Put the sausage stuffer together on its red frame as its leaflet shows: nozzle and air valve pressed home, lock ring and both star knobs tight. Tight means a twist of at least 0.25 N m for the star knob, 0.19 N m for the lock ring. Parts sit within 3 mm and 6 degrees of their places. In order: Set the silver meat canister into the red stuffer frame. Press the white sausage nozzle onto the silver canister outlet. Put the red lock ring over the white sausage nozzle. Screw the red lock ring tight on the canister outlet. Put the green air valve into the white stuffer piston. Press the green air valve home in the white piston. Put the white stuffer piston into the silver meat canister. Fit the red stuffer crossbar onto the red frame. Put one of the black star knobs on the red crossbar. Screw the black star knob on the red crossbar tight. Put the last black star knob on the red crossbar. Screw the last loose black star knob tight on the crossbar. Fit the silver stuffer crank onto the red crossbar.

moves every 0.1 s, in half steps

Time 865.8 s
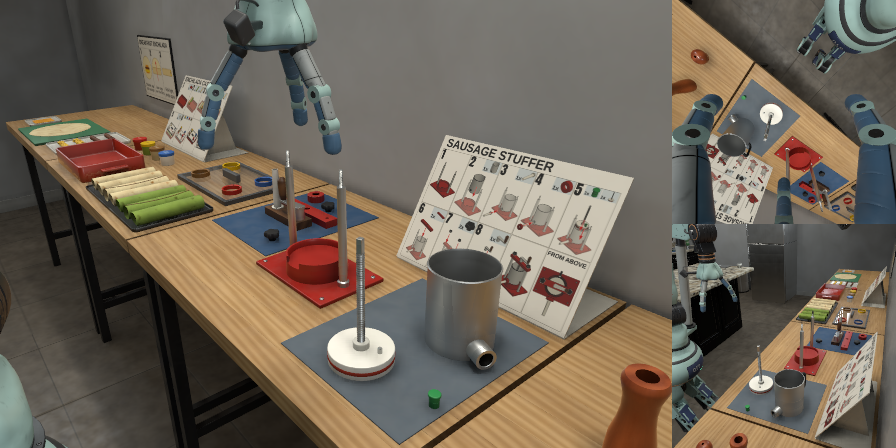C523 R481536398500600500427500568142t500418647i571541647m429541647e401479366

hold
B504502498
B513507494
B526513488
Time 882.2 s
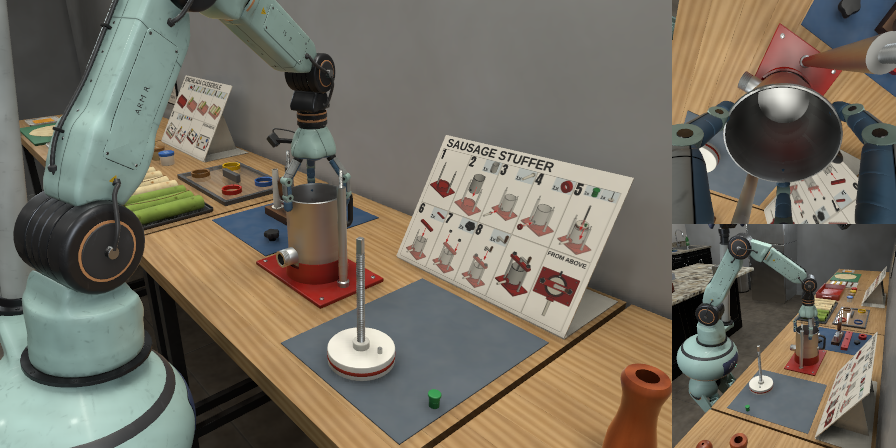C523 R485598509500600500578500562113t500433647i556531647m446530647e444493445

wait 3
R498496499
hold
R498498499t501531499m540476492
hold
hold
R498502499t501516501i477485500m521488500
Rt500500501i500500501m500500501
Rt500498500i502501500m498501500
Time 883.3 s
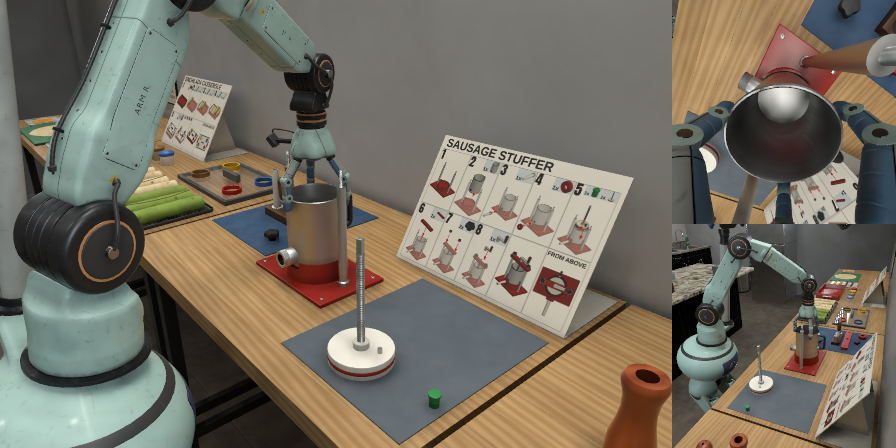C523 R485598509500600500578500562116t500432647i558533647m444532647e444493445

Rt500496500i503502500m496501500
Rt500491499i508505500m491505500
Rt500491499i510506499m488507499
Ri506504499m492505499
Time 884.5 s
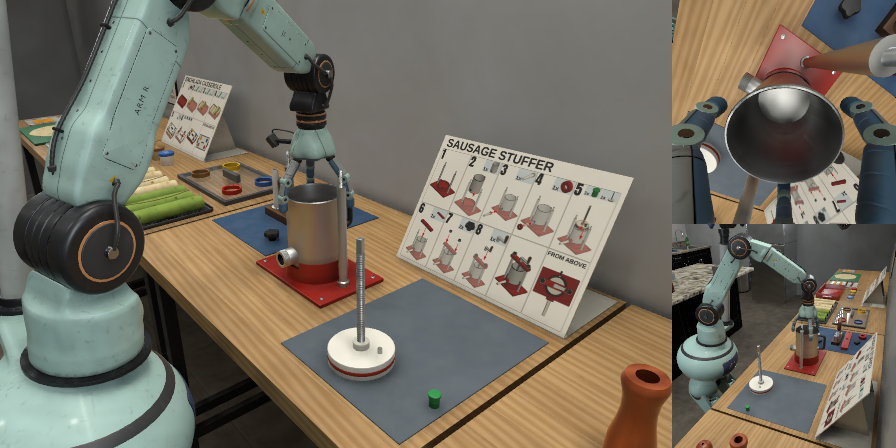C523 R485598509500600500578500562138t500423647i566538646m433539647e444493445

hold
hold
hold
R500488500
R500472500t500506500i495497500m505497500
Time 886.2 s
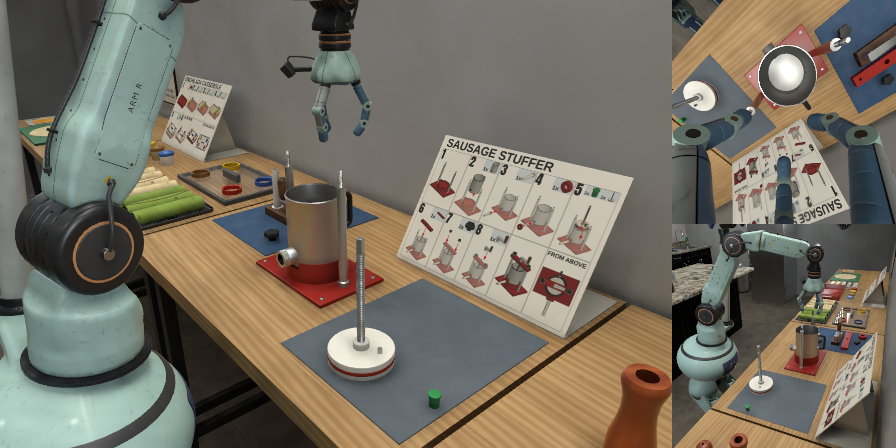C523 R498561507499600500547500588066t500452647i532518647m467519647e444490440

R524482496499480498500t500512500i496497500m505497500
R517488499501488498500t500512500i497499500m503498500
R507494498t500503499i495497499m505497498
Rt500511497i483491494m517490494
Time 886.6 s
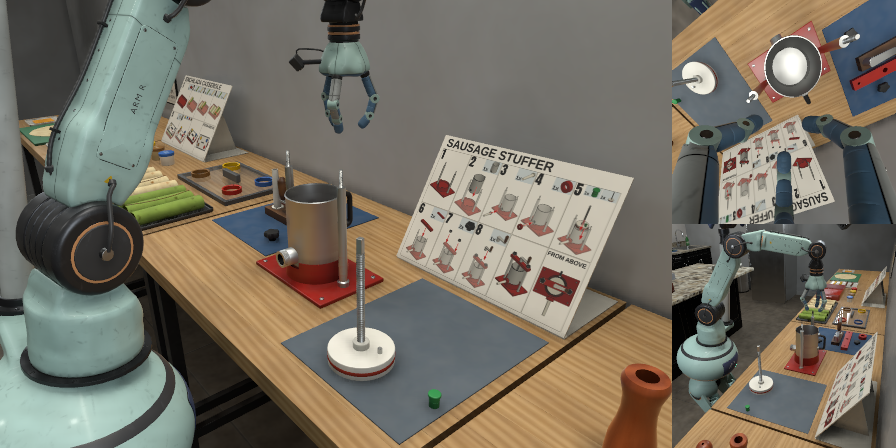C523 R502558507500600500537500593049t500465647i527516646m473516647e445491441

R500500500t500504499i496497499m505497499
Rt500513497i488493495m512493495
Rt500499501i506503502m494504502
Rt500498502i508505503m491505503 B500502500
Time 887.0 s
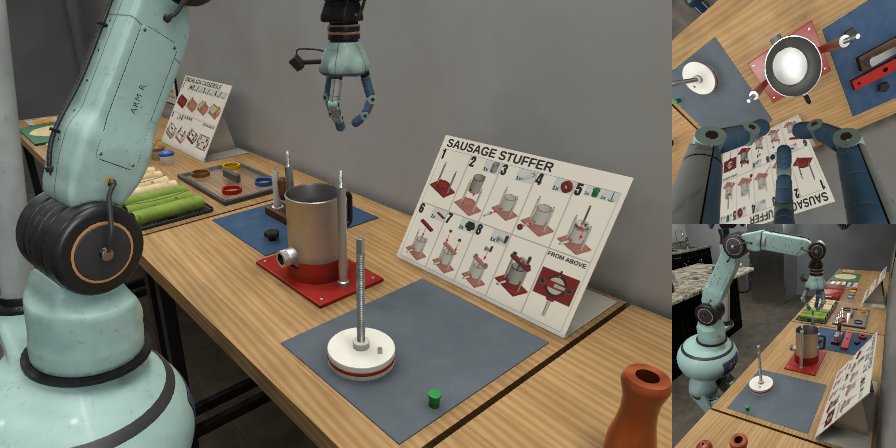C523 R502558507500600500537500593026t500474644i517509643m484509643e445491441

Rm489506504 B500506500
B501511500
B501515500
B501519500
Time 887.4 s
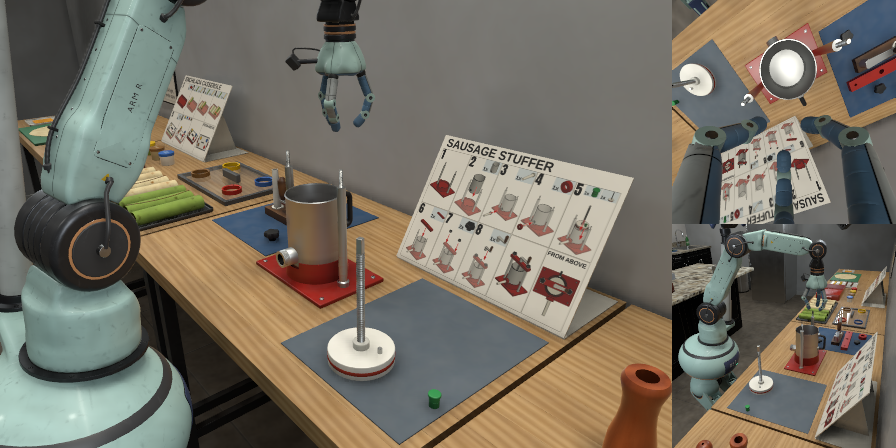C523 R499558510500600500537500593045t500469647i526515647m474515647e443491444

B502523500
B502527500
B502529500
B502532500
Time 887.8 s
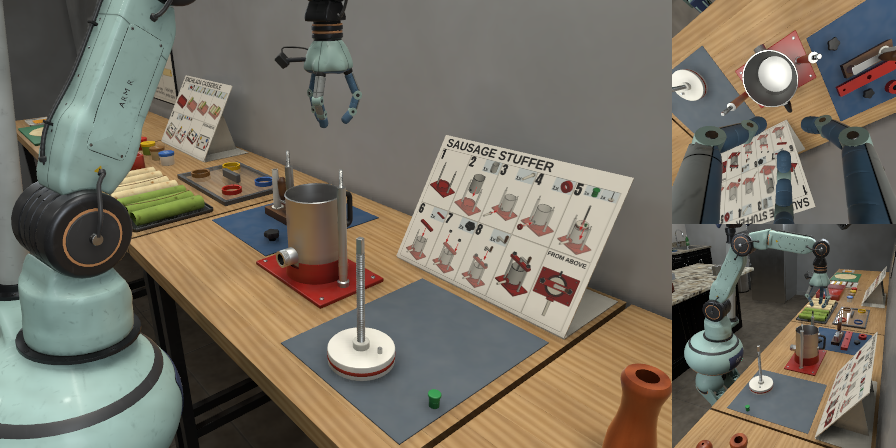C523 R493558520500600500537500593046t500469647i527515647m473515647e437491453

B502534500
B503536499
B503537499
B503538500
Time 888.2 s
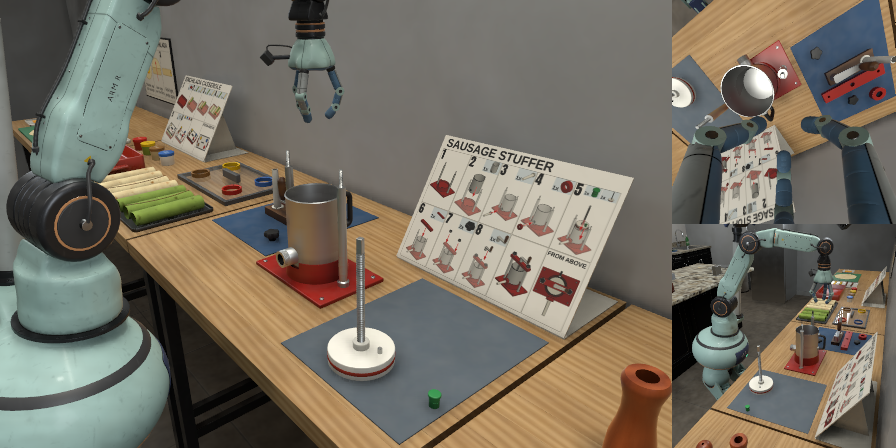C523 R484558532500600500538500593046t500469647i527515647m473515647e428491466

B502537500
B502537500
B502536500
B503535500
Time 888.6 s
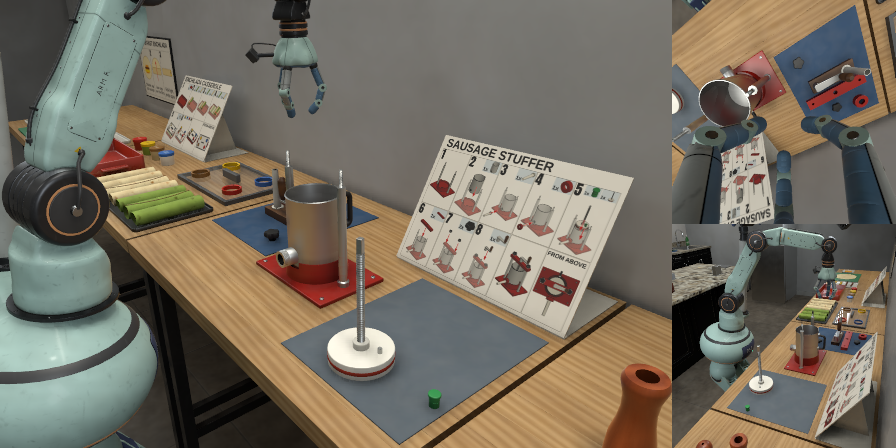C523 R475558545500600500538500593046t500469647i527515647m473515647e419491479

B503533500
B502531500
B501528500
B501525500
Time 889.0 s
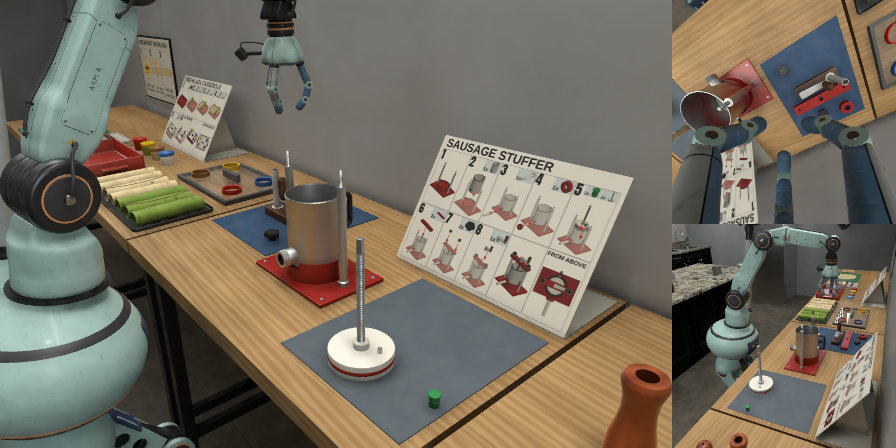C523 R467558557500600500538500593046t500469647i527515647m473515647e411491490

B502521500
B502517500
B501512499
B500508499
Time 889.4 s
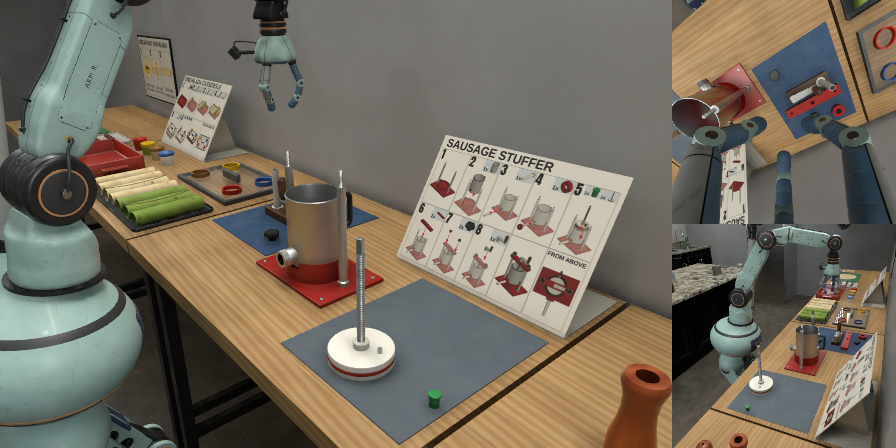C523 R463559563500600500538500593046t500469647i527515647m473515647e407491497

hold
B500501501
B500501501
B500502500
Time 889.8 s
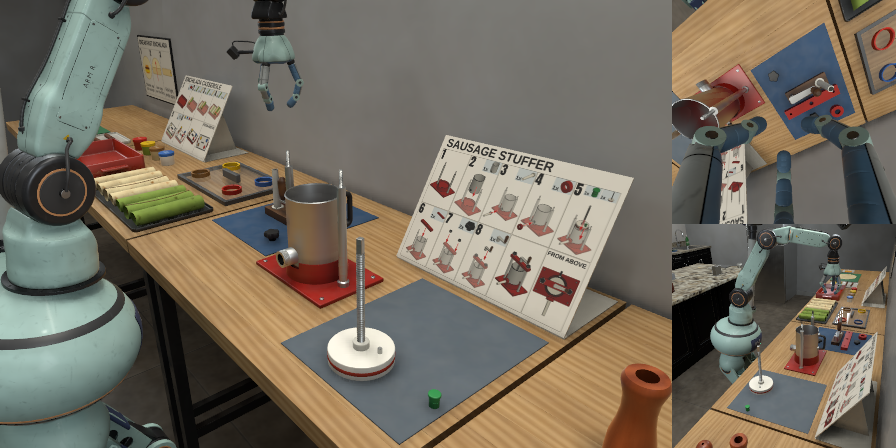C523 R462558564500600500538500593046t500469647i527515647m473515647e406491498

B501503499
B501504500
B500505500
B500506500
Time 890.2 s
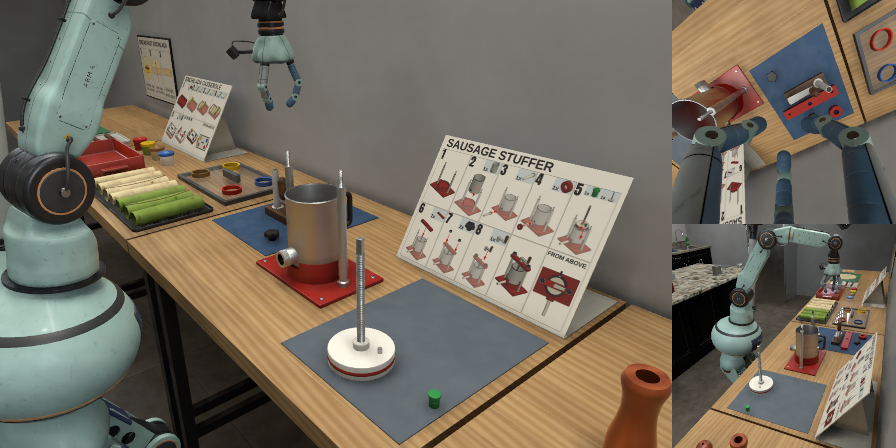C523 R461558565500600500538500593046t500469647i527515647m473515647e405491499

B500507500
B501507500
B501508500
B501508500
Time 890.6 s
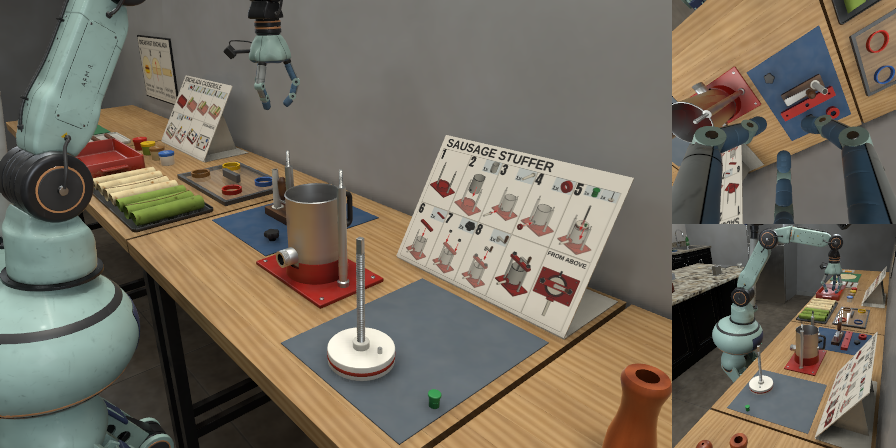C523 R460558568500600500538500593046t500469647i527515647m473515647e403491502

B500509500
B500510500
B501510500
B501510500
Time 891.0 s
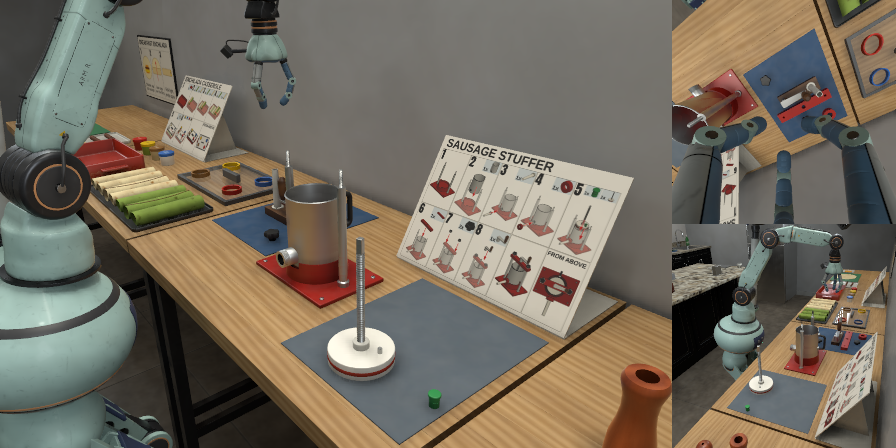C523 R457558571500600500538500593046t500469647i527515647m473515647e401491505

B501510500
B501511500
B501511500
B500511500
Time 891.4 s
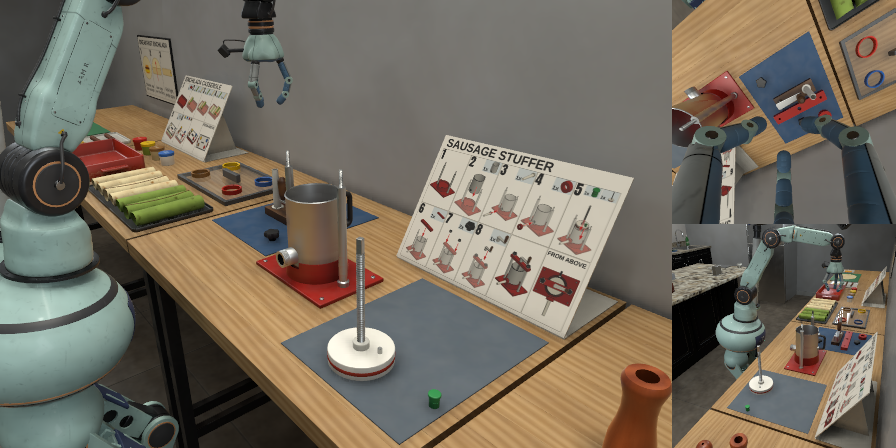C523 R455558575500600500538500593046t500469647i527515647m473515647e398491509

B500511500
B501510500
B501510500
B501510500
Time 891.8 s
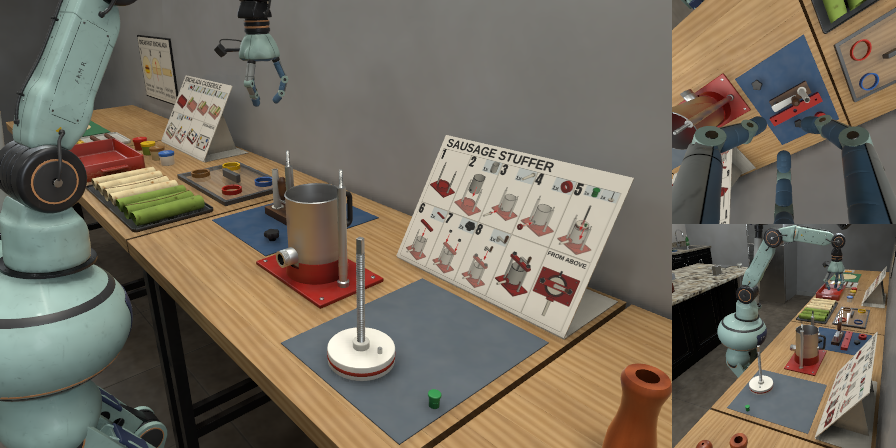C523 R452558579500600500538500593046t500469647i527515647m473515647e396491512

B501510500
B500509500
B500509500
B501508500
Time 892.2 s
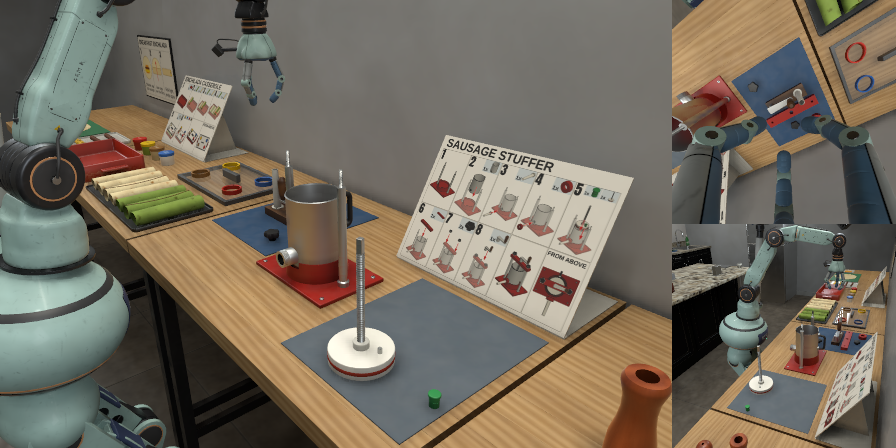C523 R450558582500600500538500593046t500469647i527515647m473515647e393491516

B501507500
B500506500
B500506500
B500505500
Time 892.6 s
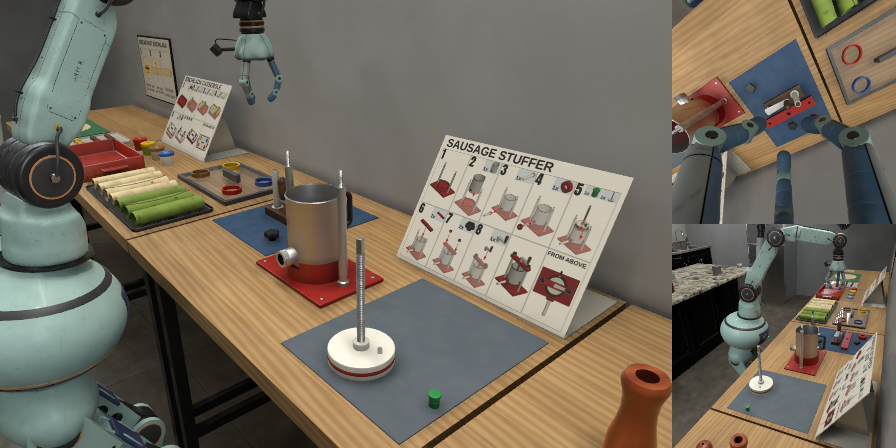C523 R448558584500600500538500593046t500469647i527515647m473515647e392491518

B500504500
B501504500
hold
hold
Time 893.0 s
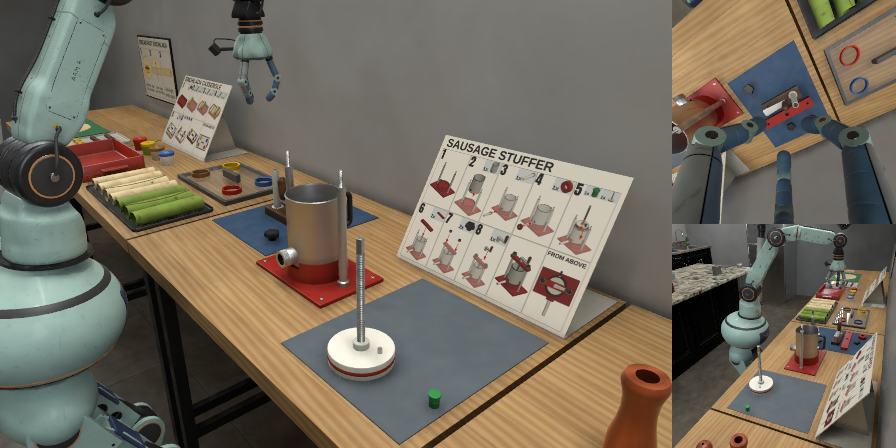C523 R447558586500600500538500593046t500469647i527515647m473515647e391491520

hold
hold
hold
hold
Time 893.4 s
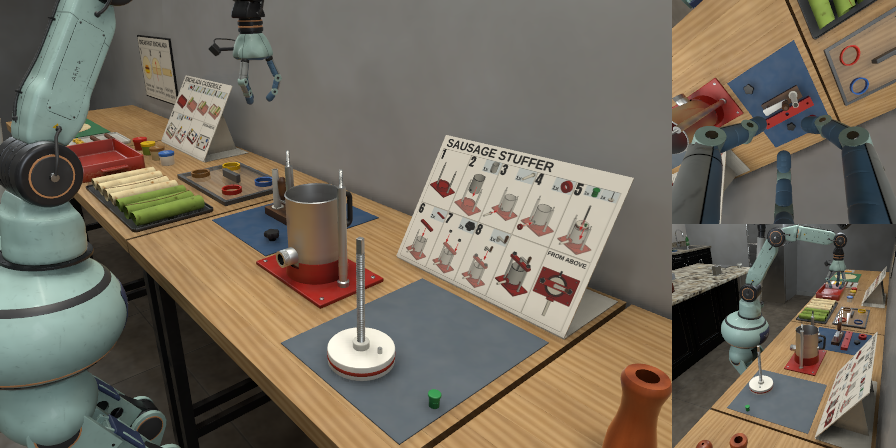C523 R447558586500600500538500593046t500469647i527515647m473515647e391491519

hold
hold
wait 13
R501506502t500502500i499499500m501499500
R503512505t500508498i491495497m509495497
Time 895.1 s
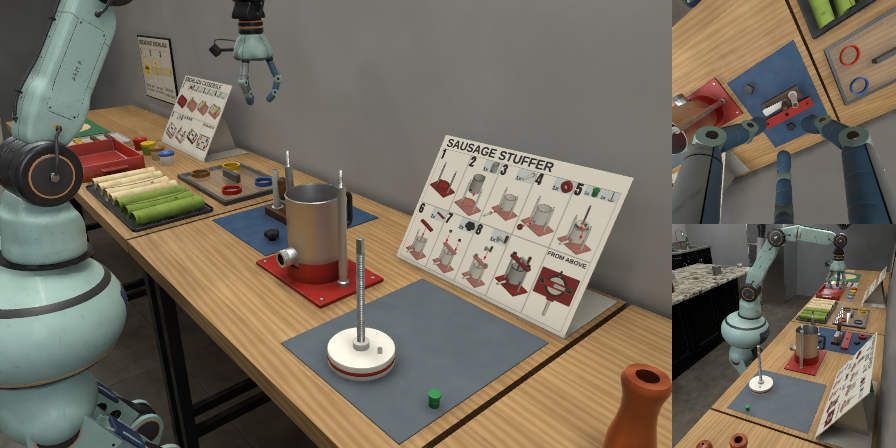C523 R447559586500600500538500593044t500470647i526515647m474515647e391491520

R506522508t500504500i496498500m504498500
R509534511t500510496i488493495m512493495
R515546515t500499501i501501501m499501501
R518554518
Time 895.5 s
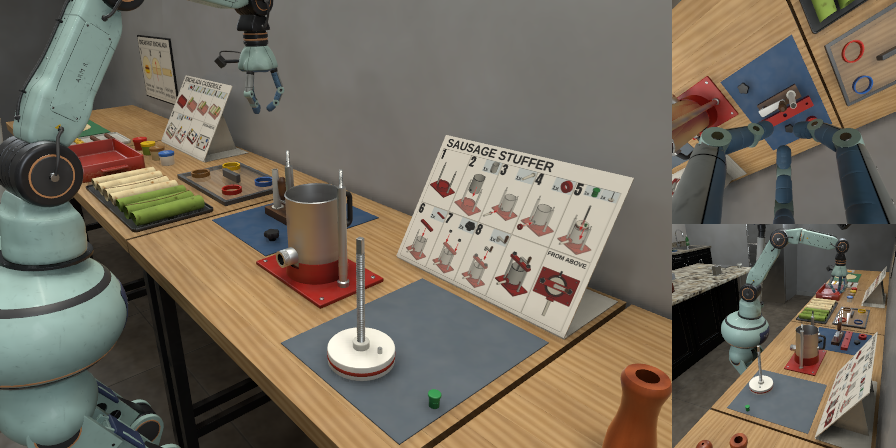C523 R450567589500600500538500593028t500477645i519511645m481511645e393493522

R516564523
R515572527
R513576520
R513578512
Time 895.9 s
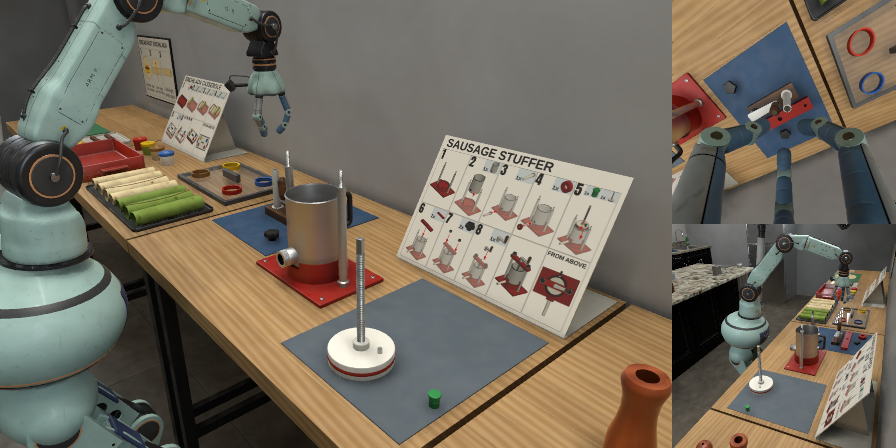C523 R453583594500600500538500593036t500474647i522513646m478513646e398499528

R510582509
R506582508
R503578505
R500576500
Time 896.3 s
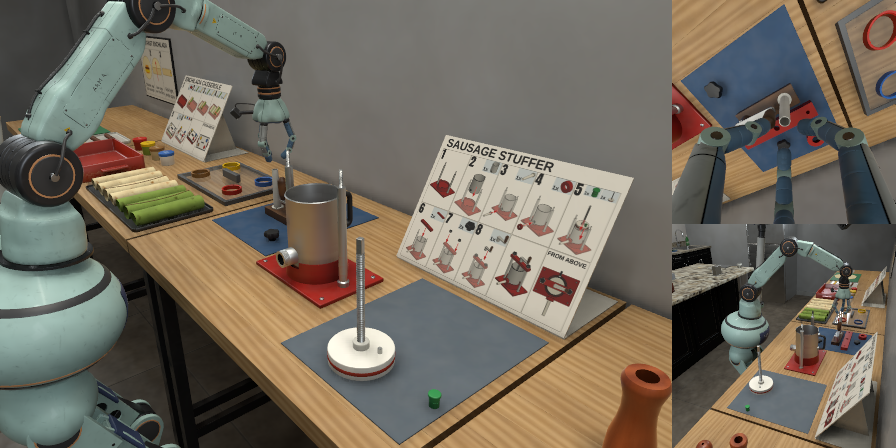C523 R454601595500600500538500593036t500474647i522513646m478513646e402504533

R499578498
R501578498
R501574498
R498566499500498500500
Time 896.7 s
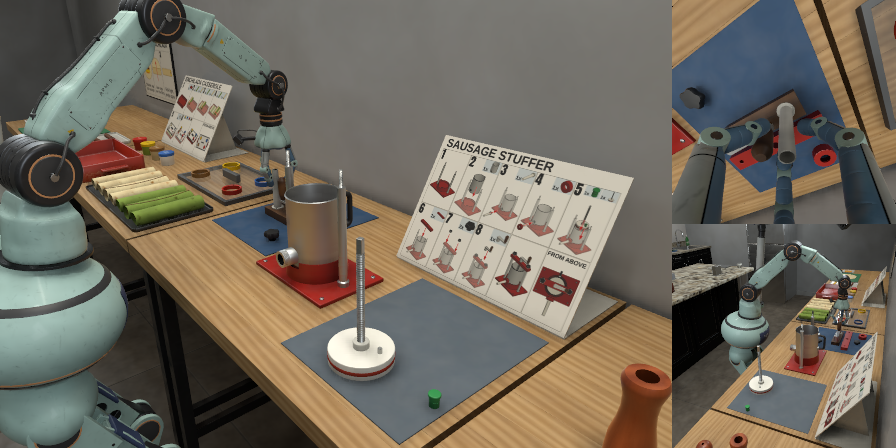C523 R454617594500600500538500593036t500474647i522513646m478513646e406509537

R499550502
R499540502
R500528500
R501520498
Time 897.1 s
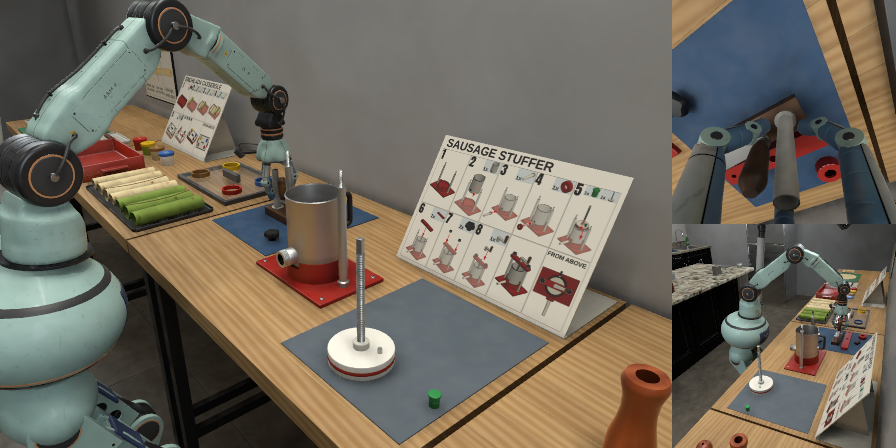C523 R454625595500600500537500593036t500474647i522513646m478513646e408513540

R500508500
R500502500
hold
hold
Rt500506500i496497500m504497500
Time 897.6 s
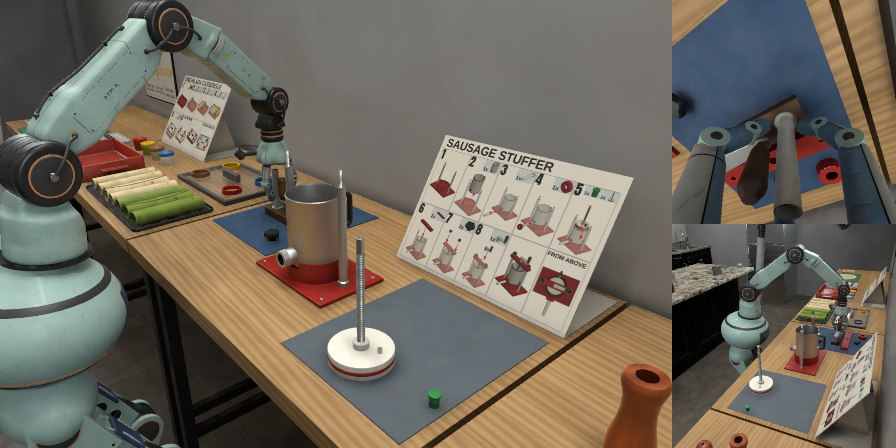C523 R454626594500600500537500593036t500474647i522513646m478513646e408514540

Rt500513500i490494500m510494500
hold
Rt500506500i490494500m510494500
Rt500505500i498499500m502499500
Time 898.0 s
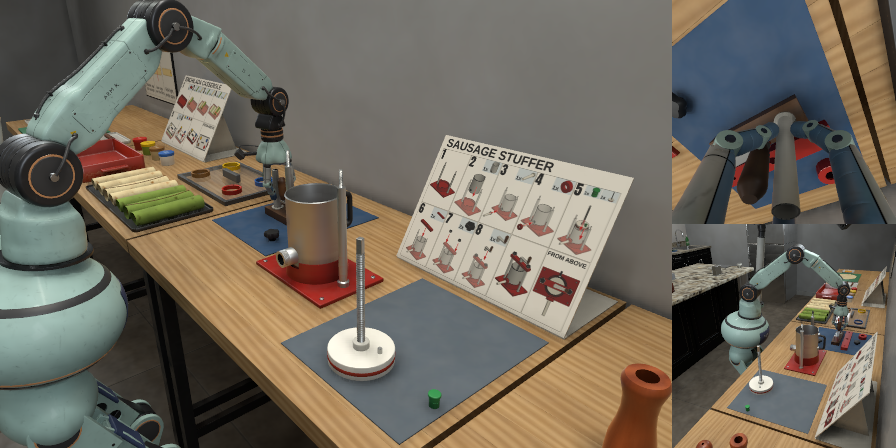C523 R454626595500600500537500593017t500484647i515508648m485508648e408514540

Rt500511494i487492492m513493492
Rt500521487i474486481m525486481
Rt500524484i470483476m530483476
hold
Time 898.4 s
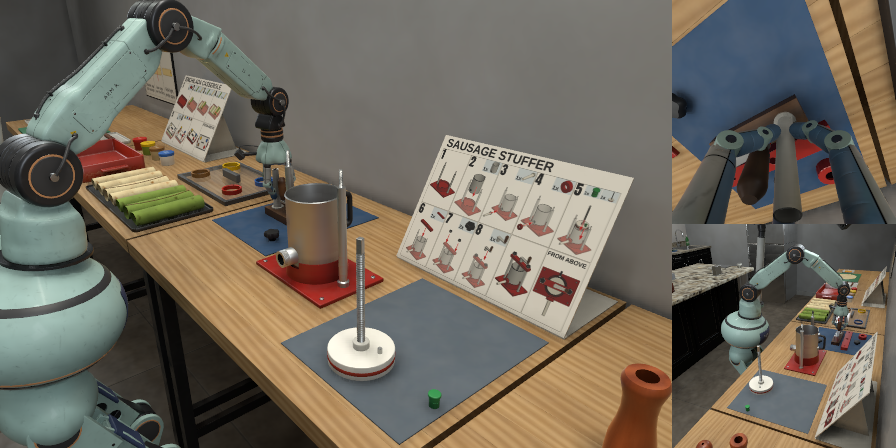C523 R454626595500600500537500593013t500487646i514508646m486508646e408514540

Rt500525483i468482473m532482473
Ri467481472m533482472
Rt500525483
hold
R500498500
R500488500
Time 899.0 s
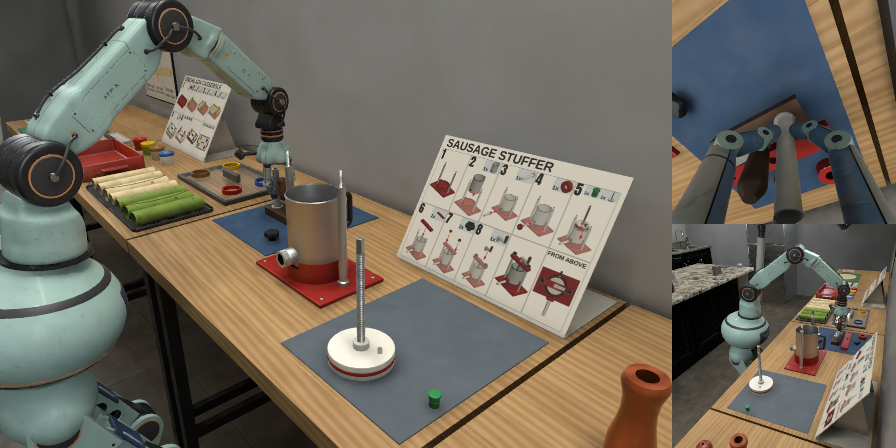C523 R454625595500600500537500593013t500488645i513508646m486508646e408514540

R500480500
R500474500
R500474500
R500484500
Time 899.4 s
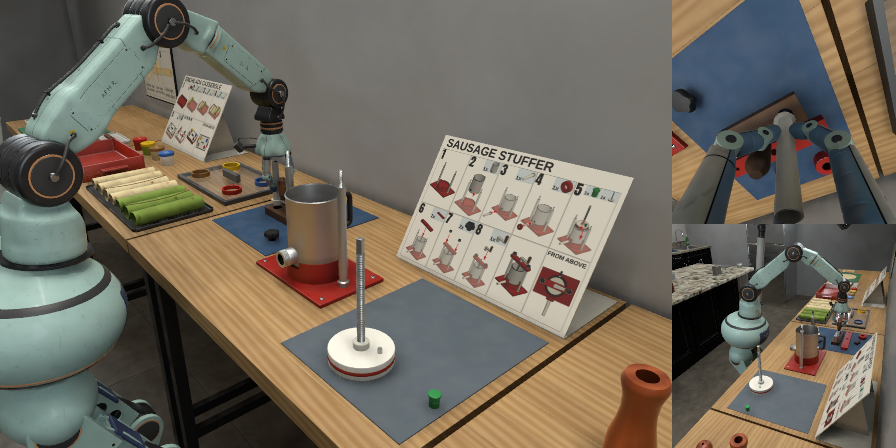C523 R454621595500600500537500593013t500488645i513508646m486508646e407512538

hold
hold
hold
R500490500
R500476500
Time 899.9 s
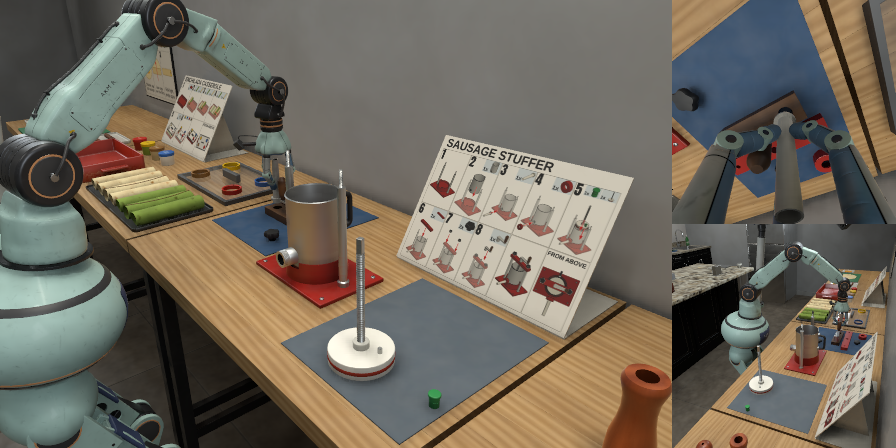C523 R454618595500600500537500593013t500488645i513508646m486508646e407511538

R499454498
R497438495
R494426492502502501500
R488428484503504503500
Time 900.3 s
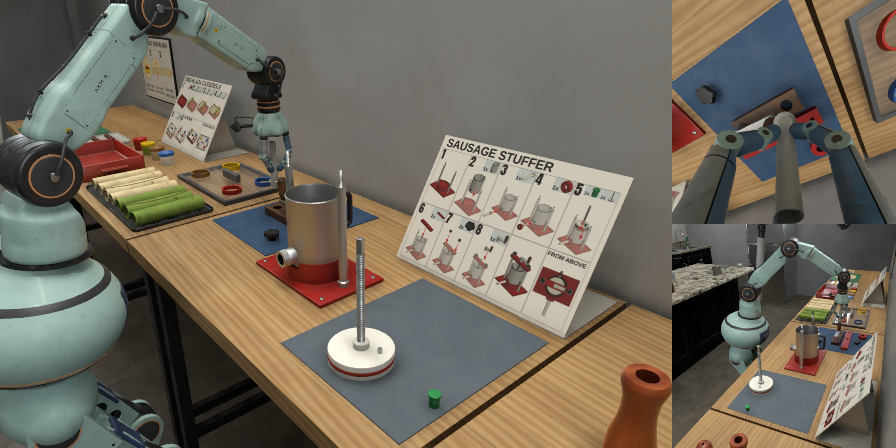C523 R453605593500600501538499593013t500488645i513508646m486508646e403505534

R473444470507508504500
R461468454511512505500
R451486438515516506500
R445498428517518507500t500525484i466482472m534482472
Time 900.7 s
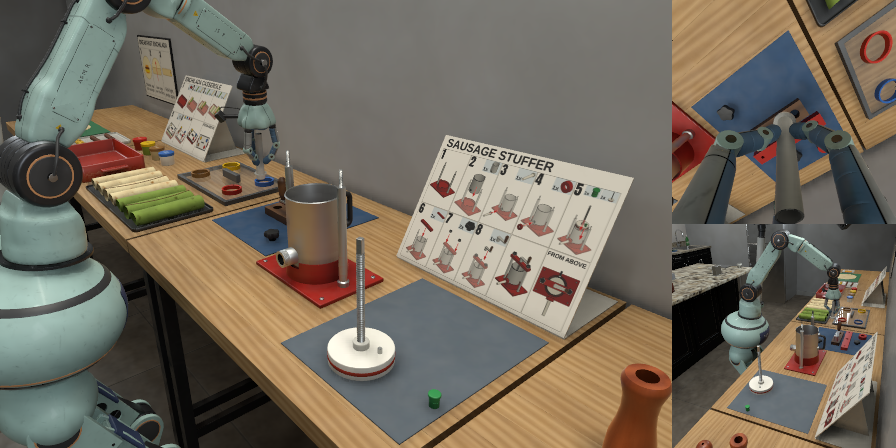C523 R444599582497599511547492588013t500488645i513508646m486508646e396495523

R441504423516518509500
R438508424516518509500
R441508421518520509500
R449506417518520509500
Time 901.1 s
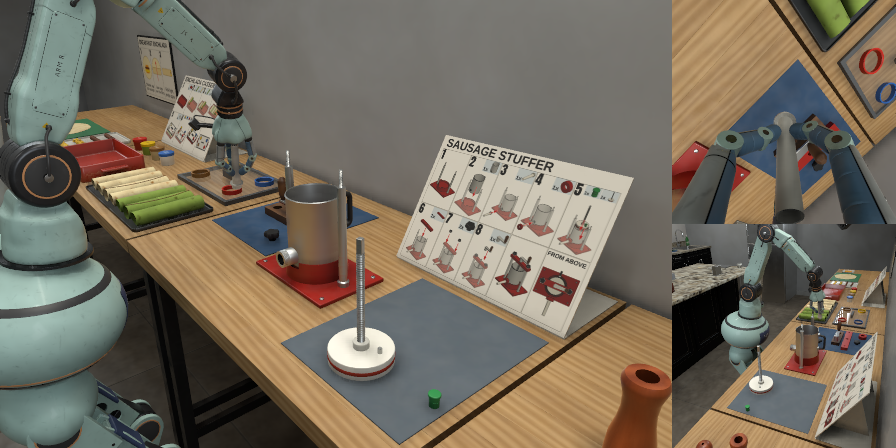C523 R432600566493597525560484578013t500488645i513508646m486508646e386485508

R469508412518520509500
R487514407518520509500
R505516402521522508500
R517518403523524508500
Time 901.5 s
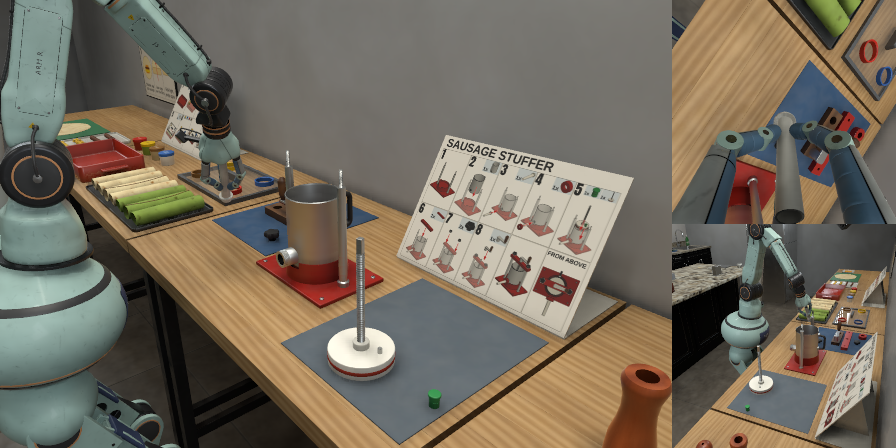C523 R429602548492592539571478567013t500488645i513508646m486508646e380482498

R527518406522524510500
R530520409520522510500
R529522404521522508500
R525522403523524508500
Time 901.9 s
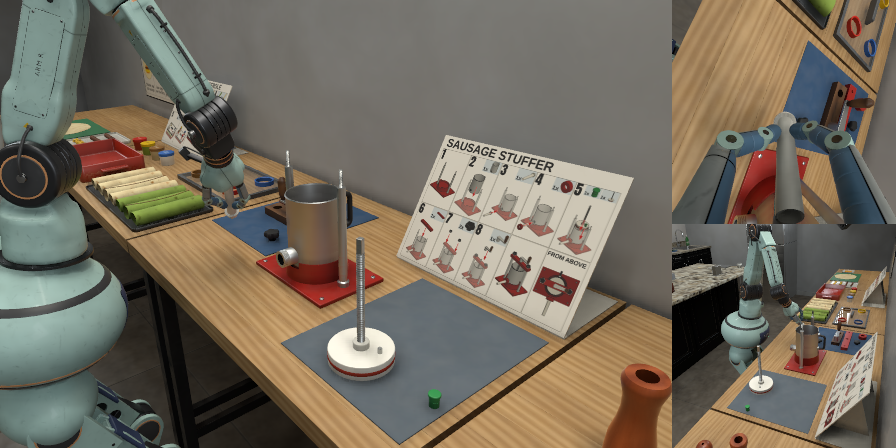C523 R436606528494583555583473549013t500488645i513508646m486508646e388484494

R522520407522524510500
R523522413520524510500
R518522430521524508500
R513520447521522508500t500524485i466482471m535483471
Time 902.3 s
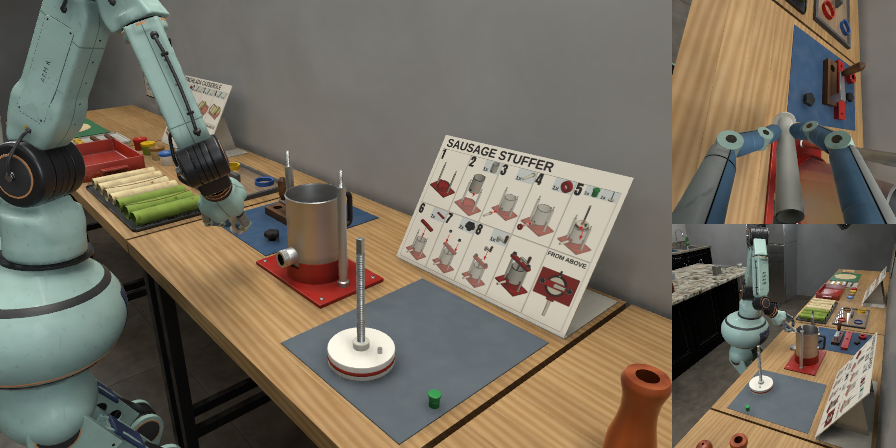C523 R441611509501571571593473525013t500488645i513508646m486508646e402489484

R506512471513514506500
hold
hold
R499500502
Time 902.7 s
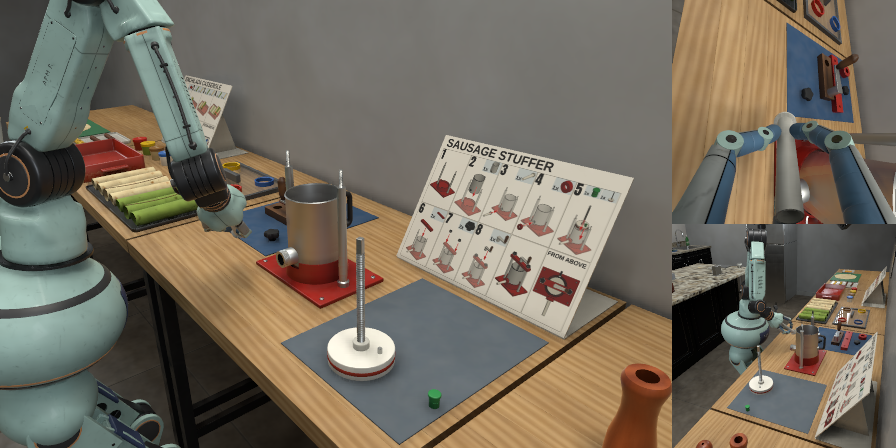C523 R442612506503568573594474520013t500488645i513508646m486508646e406491480

R501502496502502501500
R505508483509510505500
R511514468519520507500
R513516462524524509500
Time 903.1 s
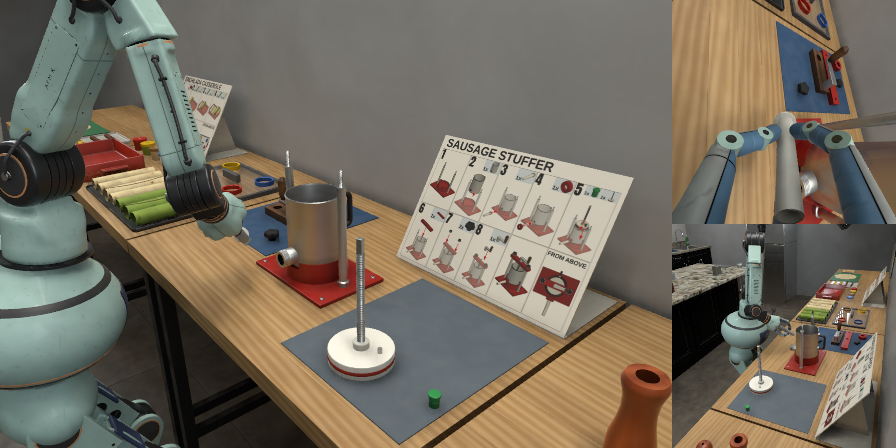C523 R443613502508561579597476508013t500488645i513508646m486508646e410494475

R509516461524526509500
R508516465524526509500
R508516465524524509500
R508516465523524508500
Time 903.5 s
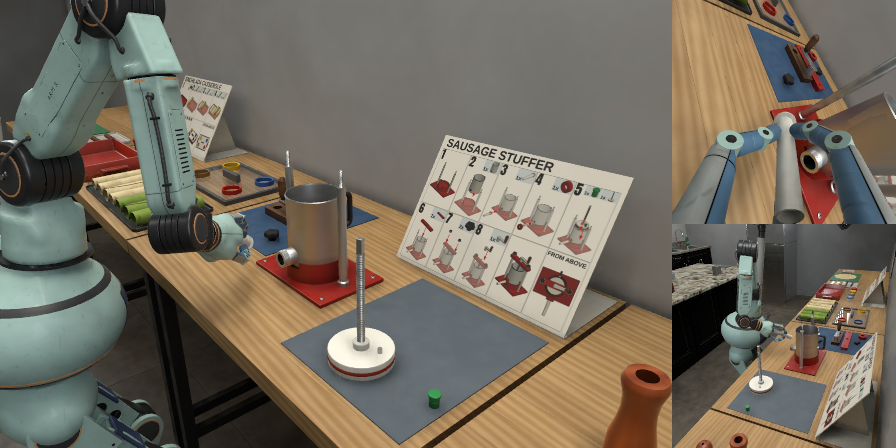C523 R446616494519547586598484487013t500488645i513508646m486508646e418503463

R509516467523526508500
R507516467524526509500
R507514467524524511500
R509514469522524510500
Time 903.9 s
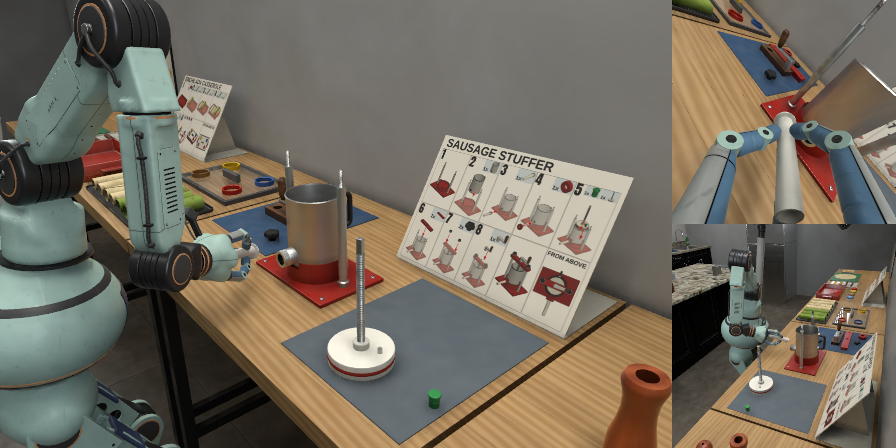C523 R448619488531535588595494469013t500488645i513508646m486508646e422512451

R508516473523526508500
R505514481524526509500
R505512489524526509500
R503512497524524509500
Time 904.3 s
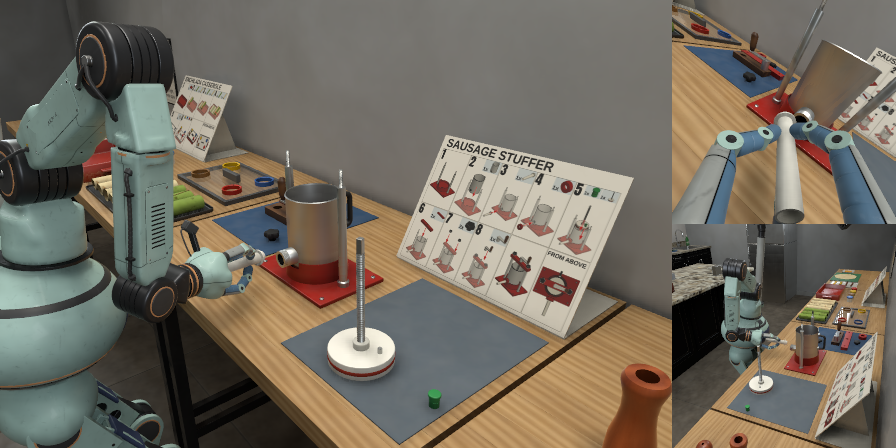C523 R450622483548521585586510450013t500488645i513508646m486508646e425521441

R499512502524524509500
R499512504523526508500
R499512504523526508500
R499512504524524509500
